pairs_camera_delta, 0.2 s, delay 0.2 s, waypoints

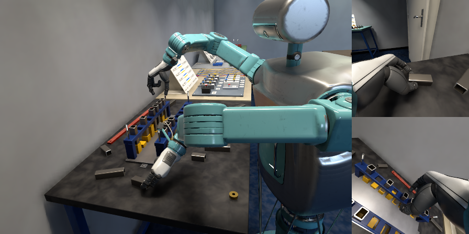R -72 -108 982, 9 92 39, -95 -5 32, 28, tips 15 17 124, 15 76 125, 6 44 74. L -96 216 741, -55 71 43, 19 -40 90, 8, tips 14 -32 123, 20 -66 125, 7 -44 64. Base. Camera 502, -8 -92 -39

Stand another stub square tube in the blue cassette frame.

R: position x=+0 y=+0 z=+0 grip=+1 thumb thumb_x=+0 thumb_y=-1 thumb_z=+0 index index_x=+0 index_y=+0 index_z=+0 middle middle_x=+0 middle_y=+0 middle_z=+0 | L: position x=-14 y=-30 z=-41 rotation rx=-5.4 ry=+12.3 rz=-5.3 grip=-8 thumb thumb_x=+7 thumb_y=-28 thumb_z=-12 index index_x=-1 index_y=+29 index_z=-12 middle middle_x=+0 middle_y=-1 middle_z=-1 | base forward=+0 left=-1 turn_left=+0.0
